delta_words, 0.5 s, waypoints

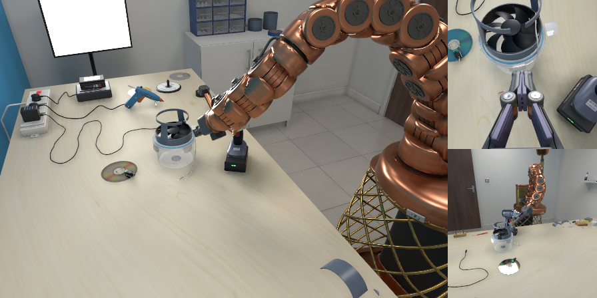R -75 506 860, -44 64 62, 82 0 58, 0. Camera 674, 0 55 83, 100 -1 0

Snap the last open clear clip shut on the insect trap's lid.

R right 2 up 45 away 62 ccw 21 open 1
